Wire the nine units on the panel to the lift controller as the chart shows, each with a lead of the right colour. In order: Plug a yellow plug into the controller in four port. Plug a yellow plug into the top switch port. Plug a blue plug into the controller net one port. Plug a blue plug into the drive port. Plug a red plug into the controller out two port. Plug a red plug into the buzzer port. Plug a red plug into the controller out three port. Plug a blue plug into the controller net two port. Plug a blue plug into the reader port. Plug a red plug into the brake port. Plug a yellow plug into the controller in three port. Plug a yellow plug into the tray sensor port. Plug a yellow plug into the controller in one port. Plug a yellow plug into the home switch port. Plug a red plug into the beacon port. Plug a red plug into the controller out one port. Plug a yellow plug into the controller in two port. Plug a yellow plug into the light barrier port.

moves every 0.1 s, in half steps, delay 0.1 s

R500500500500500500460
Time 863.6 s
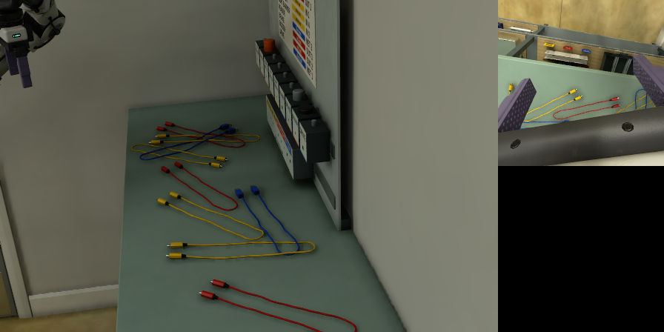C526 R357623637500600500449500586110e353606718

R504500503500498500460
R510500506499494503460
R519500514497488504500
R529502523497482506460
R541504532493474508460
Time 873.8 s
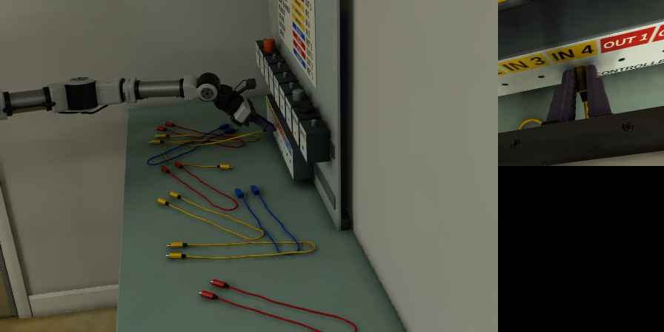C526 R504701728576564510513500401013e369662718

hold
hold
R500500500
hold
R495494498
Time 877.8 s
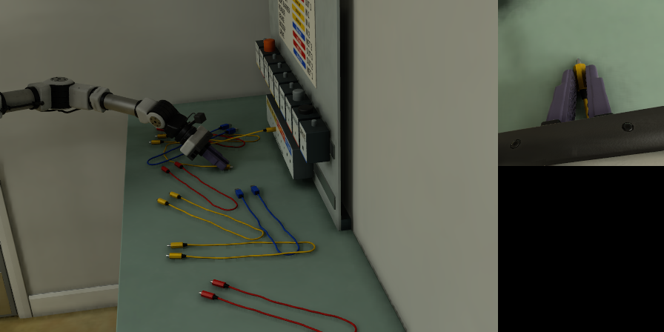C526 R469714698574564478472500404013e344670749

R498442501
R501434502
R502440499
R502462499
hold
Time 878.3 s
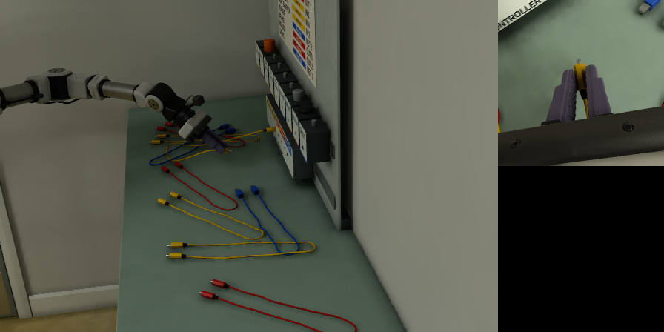C526 R469701698574564479472500404013e344663750

hold
hold
hold
R500490500
R501476502
R506454515500496500500
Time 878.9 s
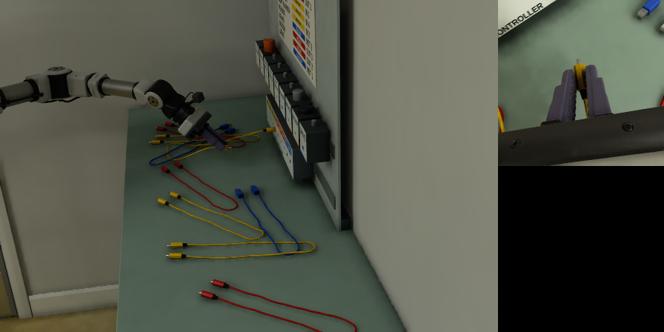C526 R469698699574564478472500404013e344662750

R512434534500490500500
R527408565500480500500
R539392590500472500500
R545398605500466500500
R547420609500466500500
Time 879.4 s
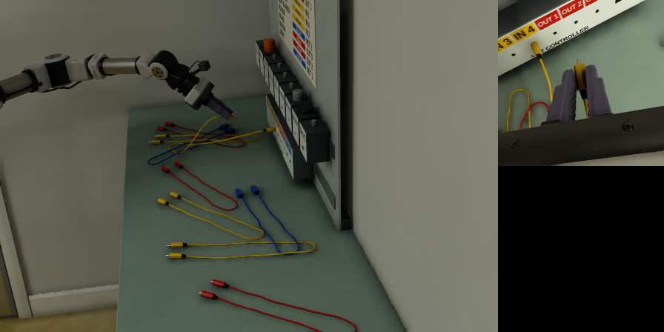C526 R477674719576564494493499400013e346650748

R552450604500466500500
R557472597502470499500
R563494572502478499500
R566508548502486499500
R554514522
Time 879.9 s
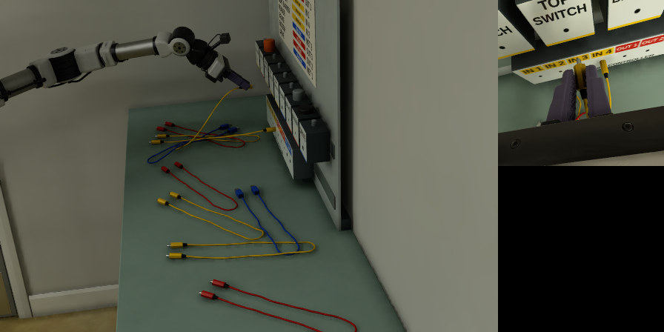C526 R491670737576565509512499401013e357646736

R535512510
R517506502
hold
hold
hold
hold
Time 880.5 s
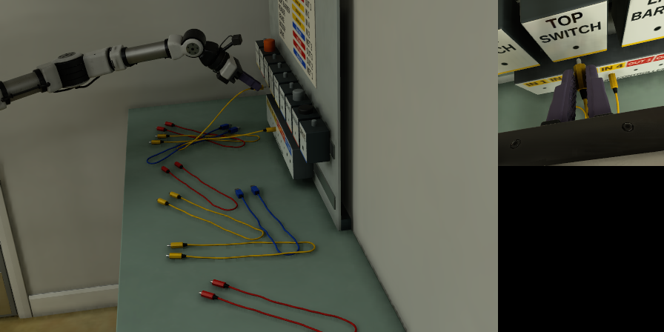C526 R496671738576564510513500401013e362647731

R501500502
R510498501
R518496504
R520496503
R517496502
R514498501
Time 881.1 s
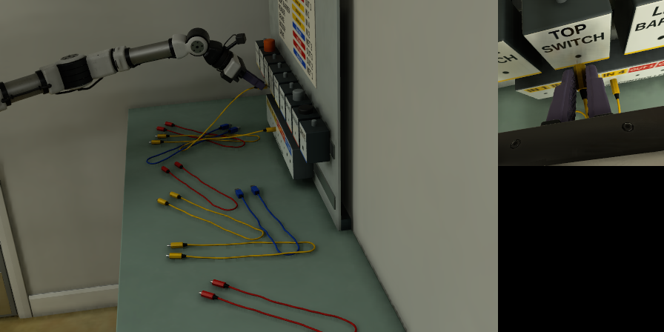C526 R499670739576564510513499401013e366647724

R515498503
R517498502
R517498502
R515498503
R513498502
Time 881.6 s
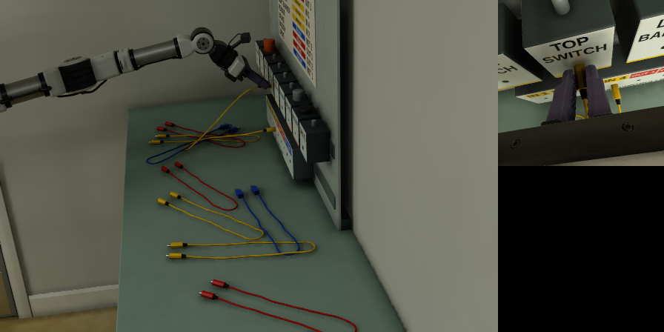C526 R502670739575565509513499401013e371645711

hold
hold
hold
R510498501500498496515
hold
R510498501503500496500
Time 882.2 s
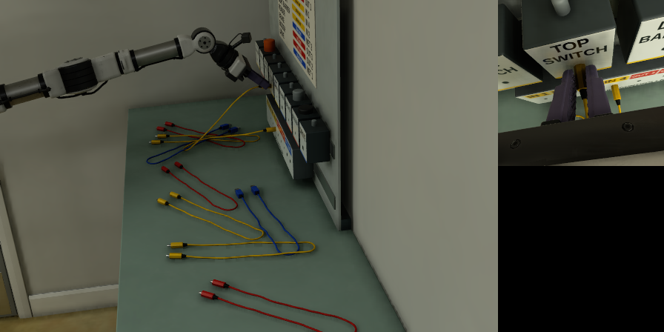C526 R502670739575566510514499401013e372644707

hold
hold
hold
R499492503e487500535
R488492500e469506584
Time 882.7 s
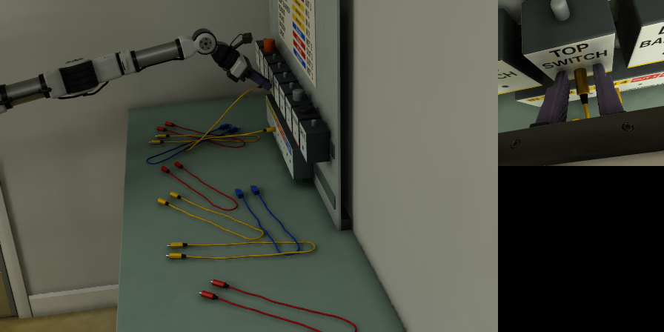C526 R503670739576564510513500401028e372645709

R478490501
R464496497
R448476493
R425472494
R403476504
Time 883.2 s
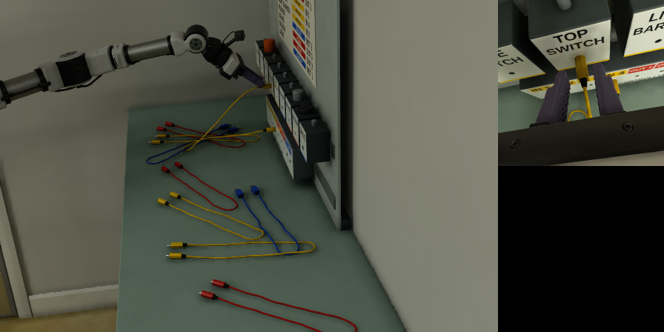C526 R494666738576564511514500401028e358643735

R388488513
R371496520
R361498523
R358502525
R361502526
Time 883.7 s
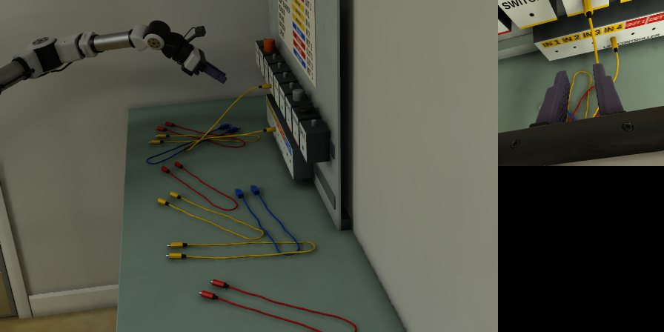C526 R463664742576564511514500401028e328640759

R365500525
R374498525
R405498519
R438502512
R473502506
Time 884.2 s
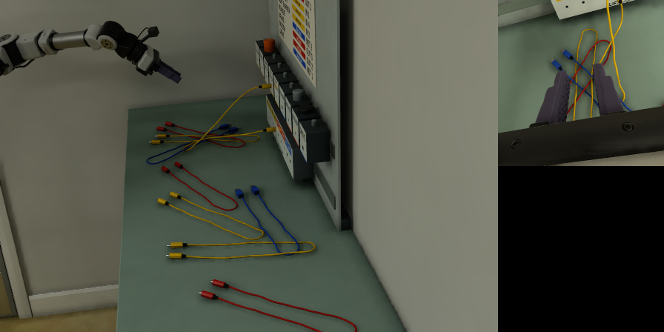C526 R432664747576564511514500401028e302641768

R492502502
hold
hold
hold
B500498499
B501494496
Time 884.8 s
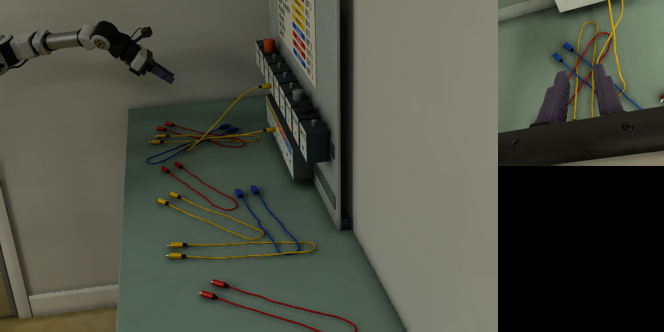C526 R431664747576564510513500401028e302641768

B502489493
B502484491
B502480489
B503476487
B503472484
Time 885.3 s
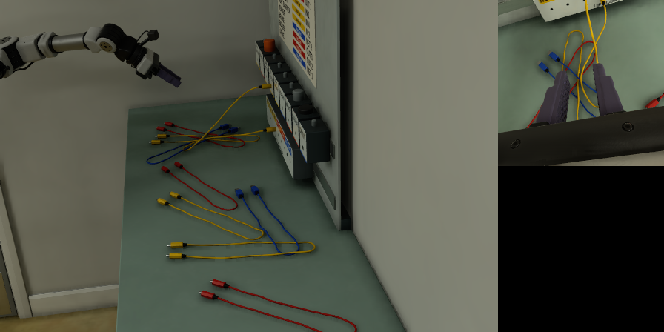C526 R441664732576564507509500400028e311641759

B504468482
B504465480
B504462479
R500500500 B504460477
B505458476
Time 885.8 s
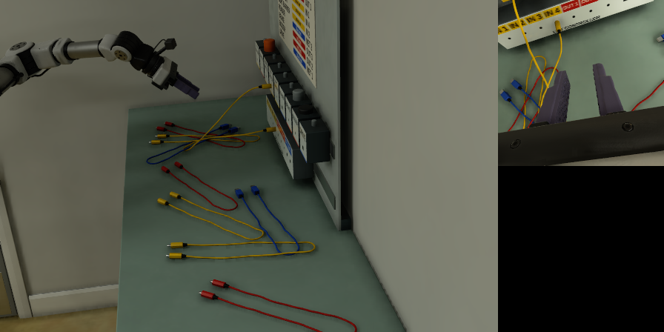C526 R457664701577564501502500400028e329641739

B505456474
B505454474
B505453473
B505453473
B505453473
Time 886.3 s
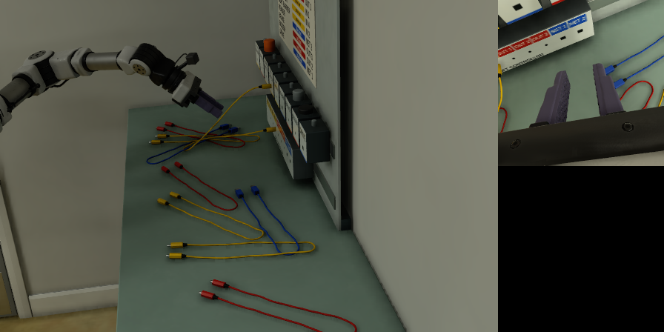C526 R474664664576564495493500400028e351641710

B505454474
B505455474
B504456474
B504457475
B504459477
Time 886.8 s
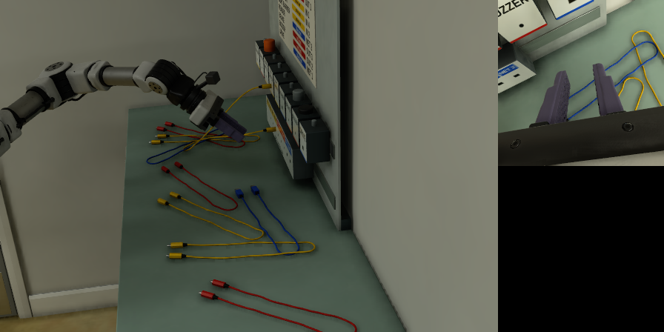C526 R488664619575564487483500401028e369641681

B505462479
B504465480
B504468482
B503472484
B503476486
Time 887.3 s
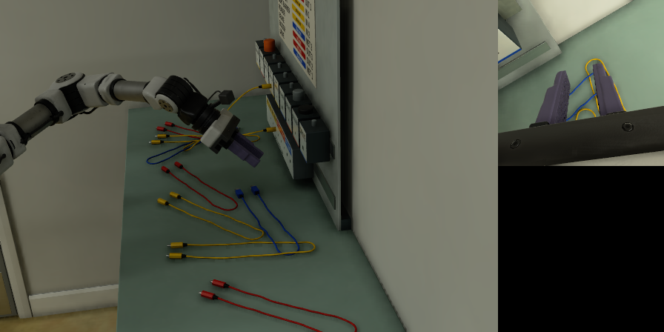C526 R495664592575564483477500403028e381641657

B502480488
B502484490
B502488493
B501493496
hold
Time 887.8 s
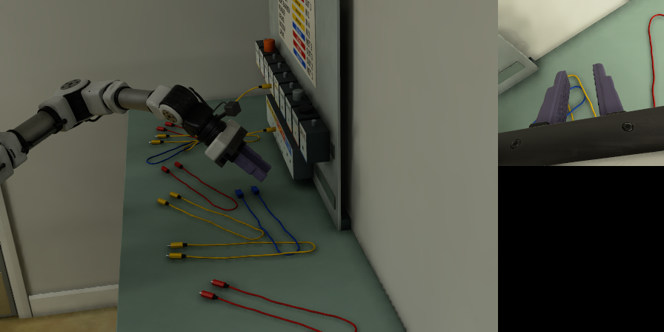C526 R498664577574564481474500403028e386641646

hold
hold
hold
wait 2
R499500503
R500500512500492500500
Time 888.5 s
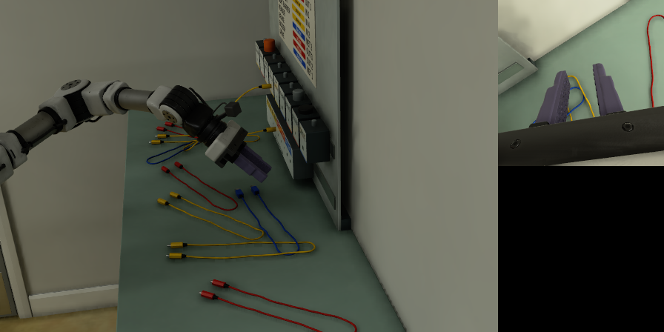C526 R498664578574564480474500403028e386641647

R498500524500482500500
R495502544500466500500
R490504568500452500500
R487510595500432500500
R482516615500418500500
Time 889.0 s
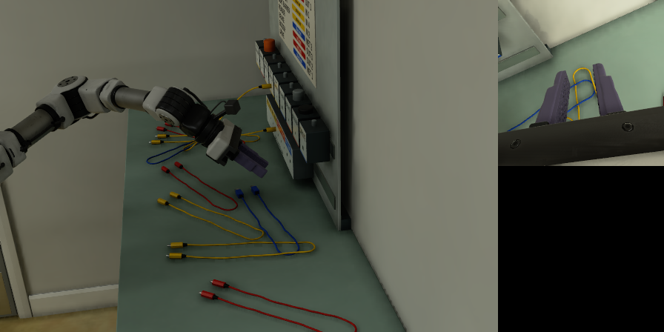C526 R496664589577564501501500400028e384637647

R484522626500410500500
R486528630500406500500
R488534630501404502500
R488540630501404502500
R487550629503406501500
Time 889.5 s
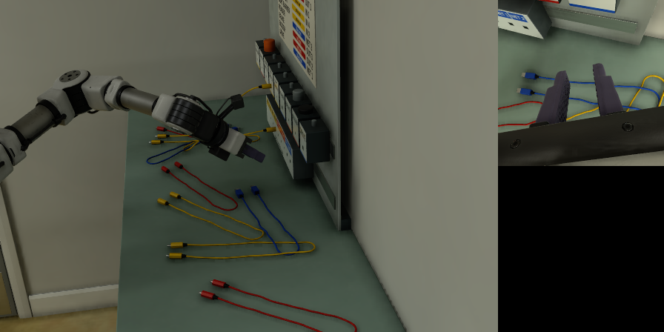C526 R492672624548565559578499438028e391635642

R486560627503406501500
R488566621501408502500
R488570613500412500500e562530447
R493572593500426500500e562534442
R498570574502442499500e555542444
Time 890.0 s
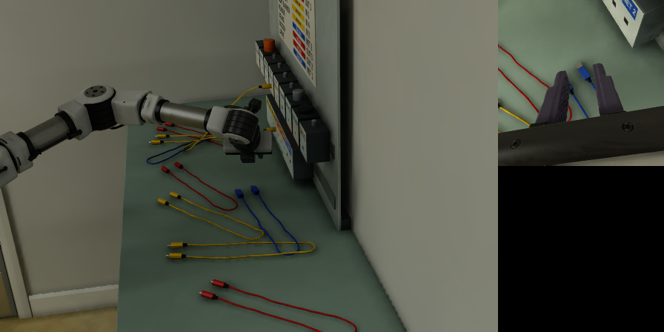C526 R489687652497564576600499504028e406643631

R501576547501462502500e544554452
R502574529501480502500
R501560511500492500500
R500540504
R502520499
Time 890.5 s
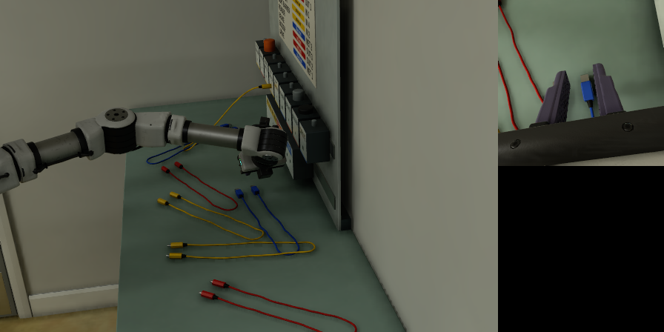C526 R489703661478564574596500529028e412654623

hold
hold
hold
R500508500498498501500
R499518498498496501500
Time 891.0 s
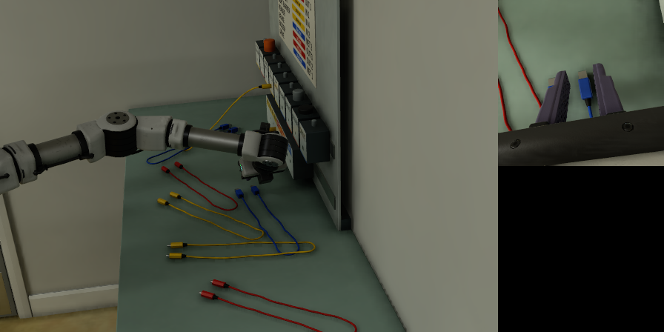C526 R489705661478564573596500529028e413655623

R500528496500496500500
R498534497500496500500
R499534498
R500530500500498500500
R500522500
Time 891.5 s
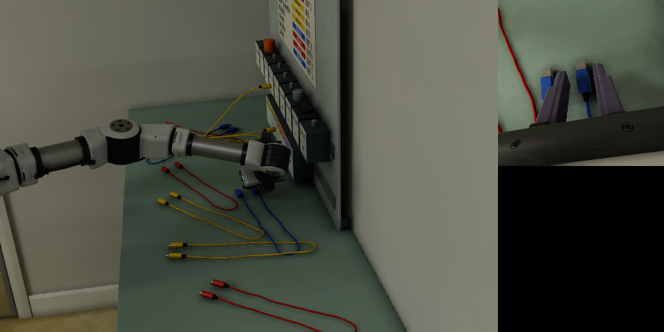C526 R489713660476564573595500532028e414659621

R500516500500500500472
R500508500
R500504500
R500502500
hold
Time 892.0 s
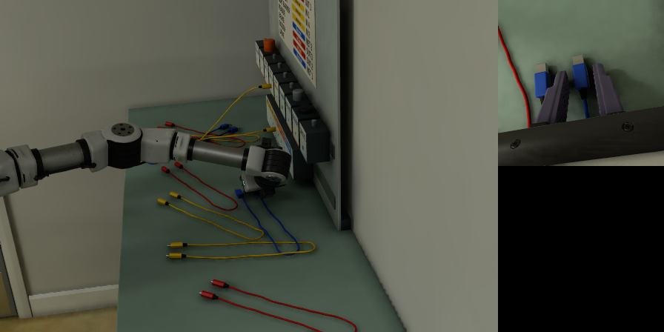C526 R489715660476564573595500531014e415660620

hold
hold
R498494501
R498484501
R500460500
R502438499
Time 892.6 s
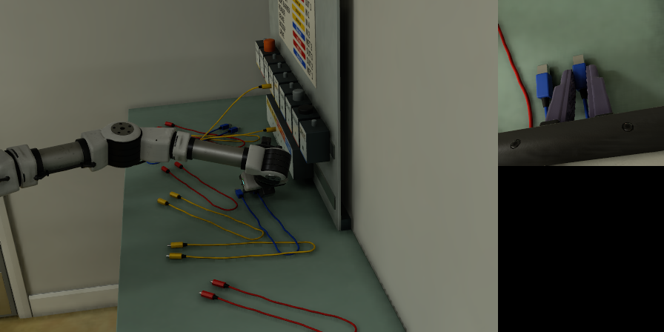C526 R489713660476564573595500532014e414658621

R503430501
R501440502
R500464500
R500486500
hold
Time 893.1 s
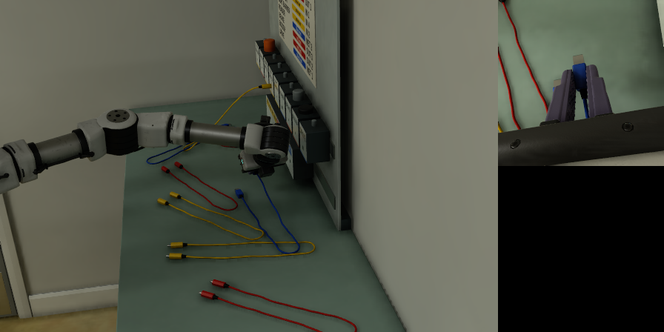C526 R489700660476565572595500531014e414652622

hold
hold
R500490500
R498482501500502500500
R500478504500508500500
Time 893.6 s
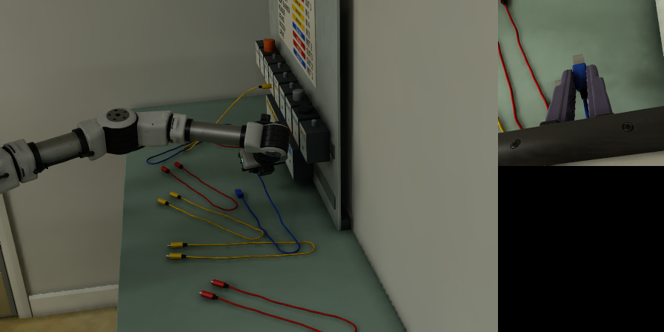C526 R489698660476564573595500531014e413651622

R500480509500516500500
R503484517500534500500
R504490523500552500500
R504490532500570500500
R506490536500580500500
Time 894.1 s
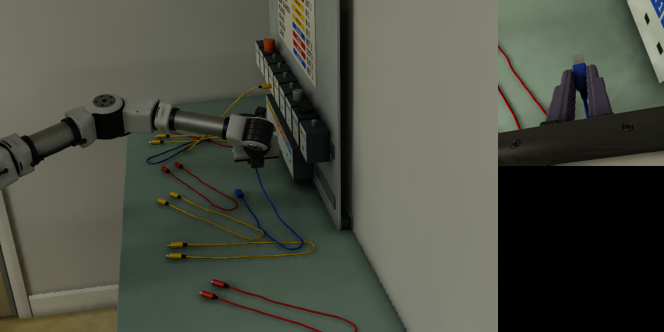C526 R490694665503564577600500496014e400644636

R504488536497586499500
R504490536497588499500
R504492536499590498500
R503496535500588500500
R503498535498584501500
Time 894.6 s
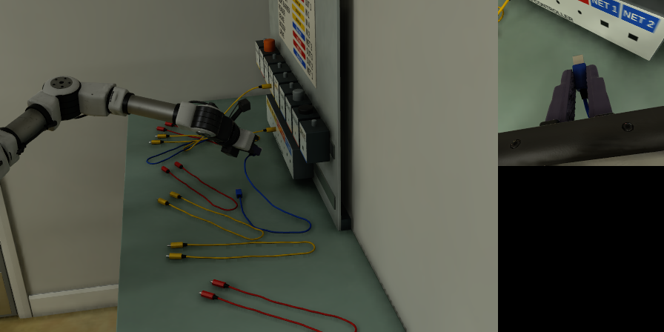C526 R491692675558565549564501423014e370641654

R504498532498580501500e429494521
R510502531499570498500
R519506530500558496500
R533522523498542497500
R541534516499526498500
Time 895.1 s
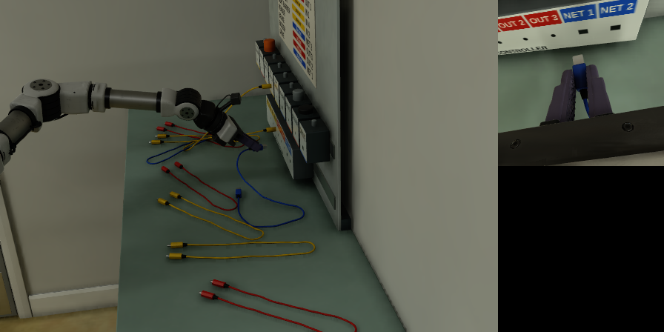C526 R494694681575565515520499402014e362646658

R541534507500512500500
R531524506503504501500
R516512505
hold
hold
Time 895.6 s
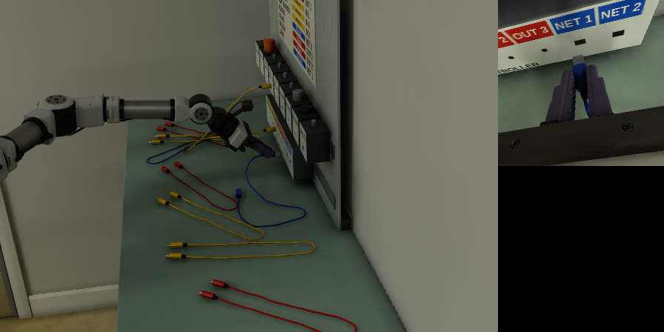C526 R501700683575565511515500401014e369653656

R500500500
hold
R505504497
R510506494
R515506494
R517504497
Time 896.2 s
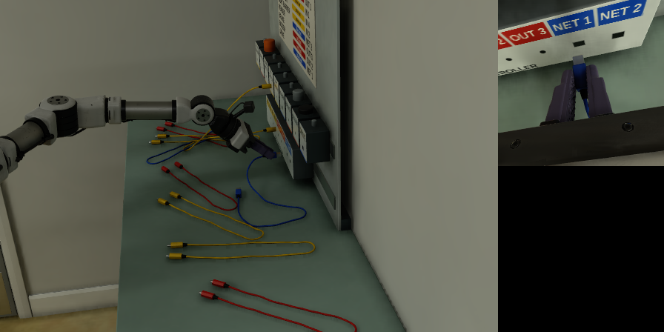C526 R503701682575565511515500401014e371654655

R518502499
R517500502
R517500502
R517498502
R517498502
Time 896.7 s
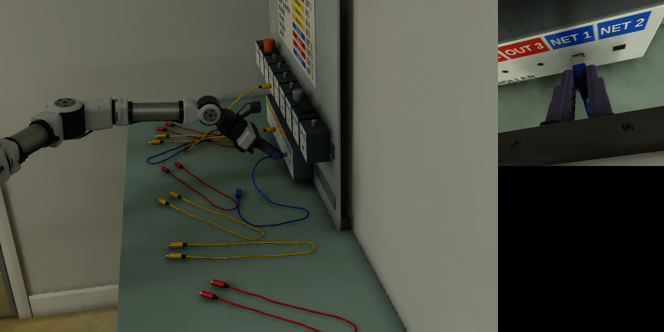C526 R507701682575565511514500401014e375655654

R520500503
R520500503
R520502503
R518502504501500497500
R513502502
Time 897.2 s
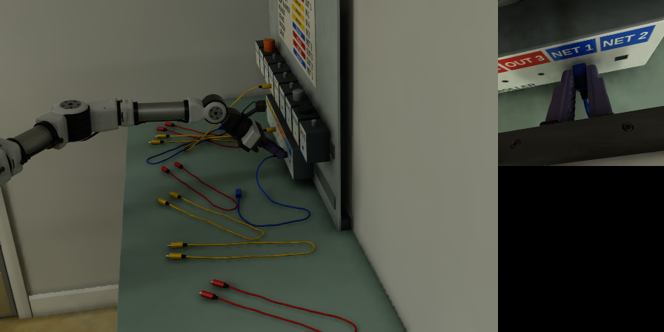C526 R509701682575566511514500401014e379656652

R510502501
R505502502
R503502501
hold
hold
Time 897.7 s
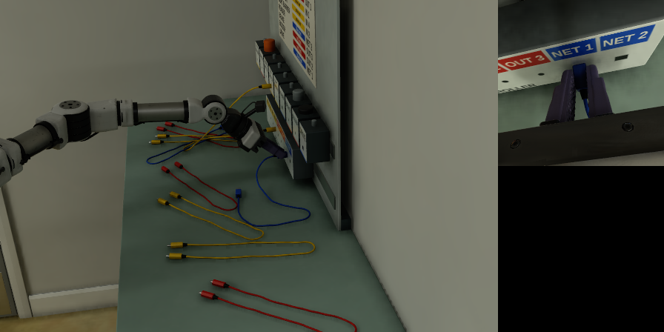C526 R509701682575565511514500401014e378656652

R504502500500500500515
R504502500500500500514
hold
hold
hold
hold
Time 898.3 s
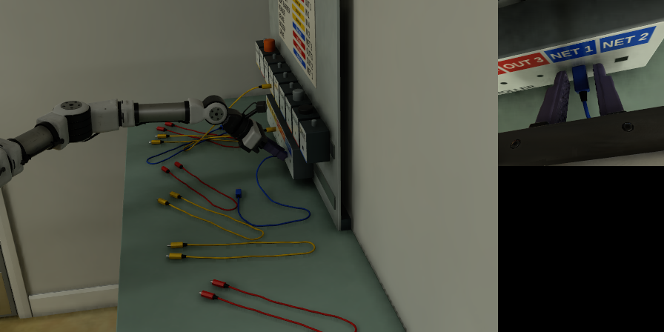C526 R510701682575565511514500401028e379656652

R496496500
R486486499
R470472496499498498500
R454456491499496498500
R446454485500490500500
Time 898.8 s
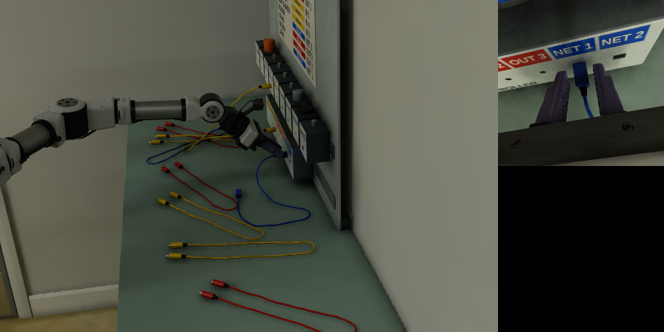C526 R504696681576564512516500401028e372651655

R451466475501476502500e453432510
R462484464499462503500e477434499
R470496459498452501500e493446492
R470500459499446498500
R468502456499442498500
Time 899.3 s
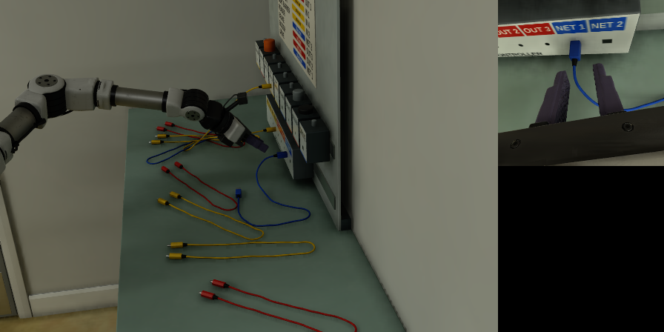C526 R494692673567565536547500412028e366637655

R464502449500430500500
R462502441500420500500
R458502437500414500500
R456506438500414500500
R458516441501420502500e595508444
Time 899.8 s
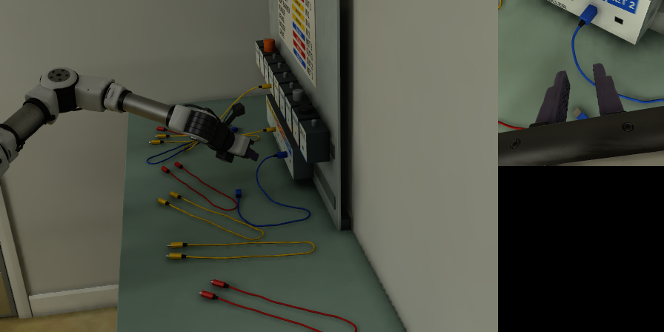C526 R484692659531564570592499460028e383635647

R466528448499432503500
R476544461499452503500
R484556475499470503500
R491552489
R495538496500494500500
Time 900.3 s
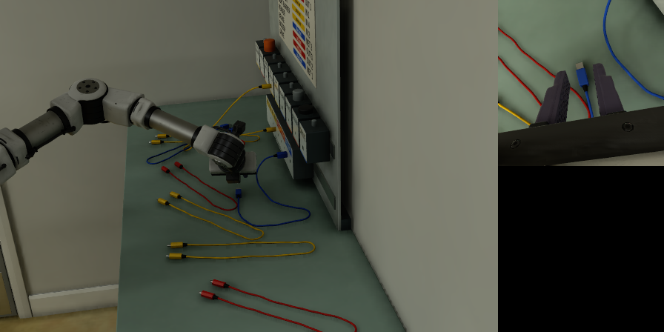C526 R479702650503564577600500496028e396642639

R497520499
hold
hold
hold
R501508513
R500518528498498501500
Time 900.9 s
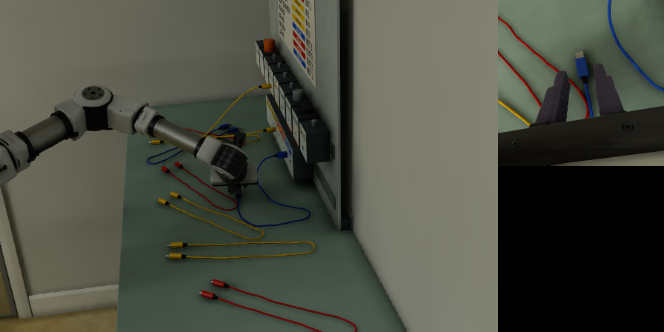C526 R478705650502564577600500497028e397643639

R499530535498496501500
R500534532500496500500
R501536522
R501530513
R500522504
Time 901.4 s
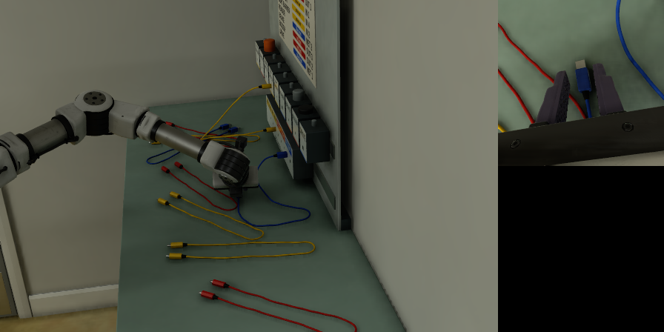C526 R478713657500564577600500500028e397648640

R498516501500500500472
R499510498
hold
hold
R500504500
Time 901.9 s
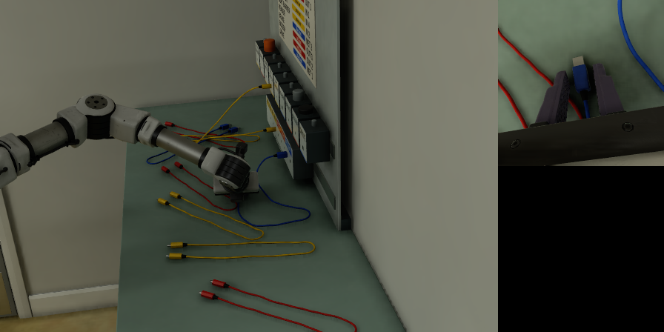C526 R478715657500564577600500500018e397649640

hold
R500502500
R501496502
R501486502
R501462502
R500442500
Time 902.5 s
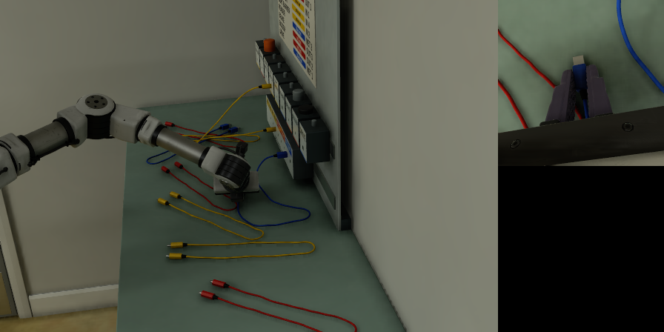C526 R478712658500564577600500500014e396647640

R502434499
R501442497
R502464499
R500486500
hold
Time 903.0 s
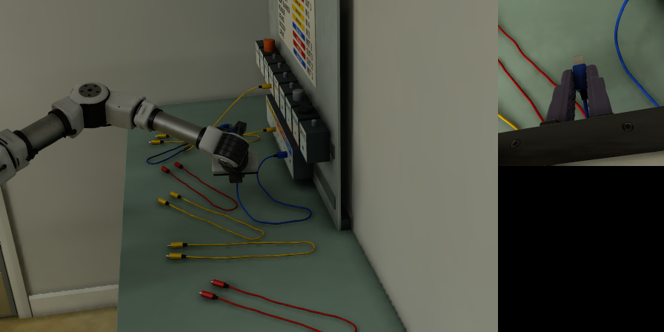C526 R479701657500564577600500500014e395641640

hold
hold
R500490500
R500480500
R503466494500508500500
